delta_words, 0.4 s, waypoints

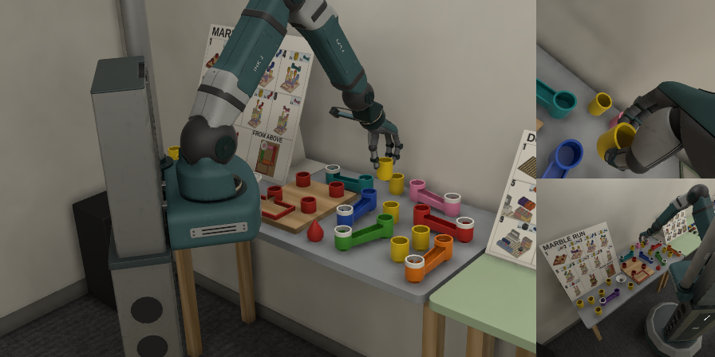R 257 716 1718, -1 100 -2, 74 2 67, 34, tips 15 23 124, 21 71 125, 4 73 125. Base. Camera 855, -2 40 92, 100 6 0

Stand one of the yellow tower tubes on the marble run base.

R left 102 down 3 away 64 tipaway 1 ccw 12 close 15t501510498i500493498m500497499 B500500500
